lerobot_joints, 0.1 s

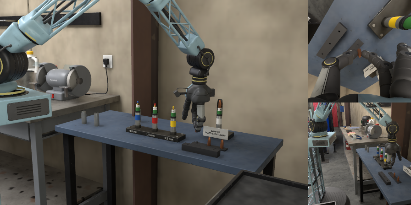R joints 51 48 29 94 -25 43 -66, 688 -353 85, 5 6 -100, 60 80 8, 8, tips 0 -17 176, 30 106 171, 0 14 177, -30 107 170. Torso joints 560. Camera -339 -1160 449, 68 70 -20, 72 -69 0
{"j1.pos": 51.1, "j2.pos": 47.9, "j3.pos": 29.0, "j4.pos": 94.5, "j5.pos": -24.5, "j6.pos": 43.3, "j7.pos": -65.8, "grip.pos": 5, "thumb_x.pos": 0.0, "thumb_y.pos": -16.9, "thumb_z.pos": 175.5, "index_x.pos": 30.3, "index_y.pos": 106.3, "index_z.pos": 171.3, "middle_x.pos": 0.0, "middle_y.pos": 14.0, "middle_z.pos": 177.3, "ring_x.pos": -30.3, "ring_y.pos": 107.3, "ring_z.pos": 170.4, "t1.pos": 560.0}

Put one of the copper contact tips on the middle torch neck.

{"j1.pos": 51.8, "j2.pos": 44.9, "j3.pos": 30.7, "j4.pos": 94.5, "j5.pos": -22.8, "j6.pos": 46.9, "j7.pos": -67.0, "grip.pos": 0, "thumb_x.pos": 0.0, "thumb_y.pos": -9.3, "thumb_z.pos": 172.7, "index_x.pos": 30.3, "index_y.pos": 105.3, "index_z.pos": 171.3, "middle_x.pos": 0.0, "middle_y.pos": 3.1, "middle_z.pos": 173.3, "ring_x.pos": -30.3, "ring_y.pos": 102.3, "ring_z.pos": 173.4, "t1.pos": 560.0}
